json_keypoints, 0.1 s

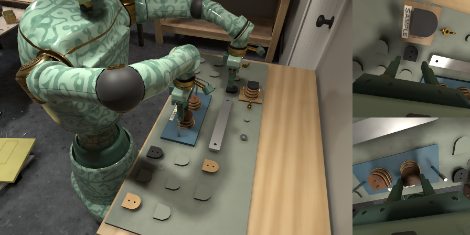R 434 -49 75, 0 0 -100, -1 -100 0, 44. L 561 196 68, 0 0 -100, -1 -100 0, 55. Base. Camera 613 -673 686, -22 68 -70, 95 31 0
{"right": {"points": [434.2, -48.8, 194.6, 434.1, -16.6, 74.6, 433.7, -80.5, 74.5]}, "left": {"points": [561.5, 196.0, 188.4, 561.0, 158.5, 68.3, 561.8, 233.9, 68.4]}, "base": [0.0, 0.0, 0.000]}

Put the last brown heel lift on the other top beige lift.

{"right": {"points": [434.9, -48.8, 189.7, 434.8, -21.5, 69.8, 434.5, -75.5, 69.7]}, "left": {"points": [561.4, 195.8, 188.4, 561.0, 158.4, 68.4, 561.8, 233.8, 68.5]}, "base": [0.0, 0.1, 0.000]}
